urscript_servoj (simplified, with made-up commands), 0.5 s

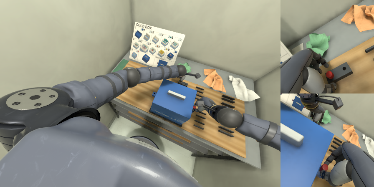R joints 78 56 -113 125 24 -54 98, 455 -158 130, -1 20 -98, 100 4 0, 4, tips 15 33 124, 16 60 125, 6 45 62, -10 43 56, -22 42 51. L joints 58 0 -75 46 30 -47 61, 683 -40 52, 0 -18 -98, -100 -1 0, 28, tips 15 -18 124, 15 -76 126, 6 -44 74, -10 -40 66, -21 -39 60. Torso joints 809. Base. Camera 109 30 684, 44 23 -87, 45 -89 0
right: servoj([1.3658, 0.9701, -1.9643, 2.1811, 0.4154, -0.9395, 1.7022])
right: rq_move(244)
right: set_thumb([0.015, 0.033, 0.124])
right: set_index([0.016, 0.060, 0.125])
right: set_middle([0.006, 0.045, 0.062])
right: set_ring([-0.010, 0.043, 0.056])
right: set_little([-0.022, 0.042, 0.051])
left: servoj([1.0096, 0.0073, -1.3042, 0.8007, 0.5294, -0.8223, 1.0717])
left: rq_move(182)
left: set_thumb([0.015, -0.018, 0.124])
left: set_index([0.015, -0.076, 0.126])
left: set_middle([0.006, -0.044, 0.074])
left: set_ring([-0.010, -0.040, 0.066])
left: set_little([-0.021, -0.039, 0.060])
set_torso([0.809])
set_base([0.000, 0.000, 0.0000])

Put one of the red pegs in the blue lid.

right: servoj([1.3440, 0.9679, -1.9645, 2.1728, 0.3881, -0.9342, 1.7132])
right: rq_move(255)
right: set_thumb([0.017, 0.050, 0.119])
right: set_index([0.019, 0.044, 0.119])
right: set_little([-0.021, 0.041, 0.051])
left: rq_move(181)
left: set_ring([-0.010, -0.040, 0.065])
left: set_little([-0.021, -0.038, 0.060])
set_base([0.000, 0.000, 0.0002])
